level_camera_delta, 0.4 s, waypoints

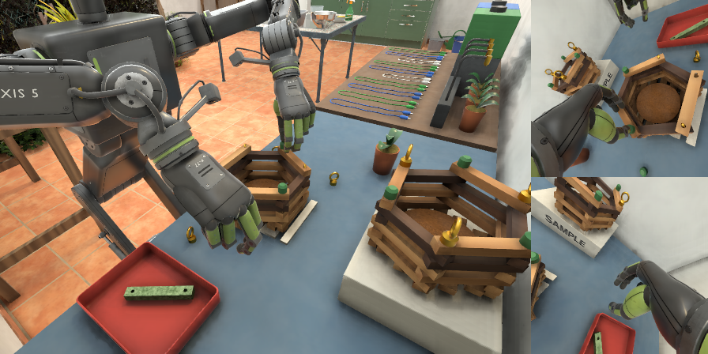R -60 320 270, 0 100 0, 83 0 -55, 33, tips 15 23 125, 24 71 125, 7 71 125, -10 40 66, -22 39 60. L 40 336 556, -1 100 1, -28 -1 96, 34, tips 14 -22 124, 24 -71 125, 7 -72 125, -10 -40 66, -21 -39 60. Base. Camera 482, -2 62 78, 100 3 0

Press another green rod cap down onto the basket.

R501501500500500500500t501500499i500500500r500500500l500500500 L500512501500500500499t501499500i500500500m500500500r500500499l500500500 B500500500
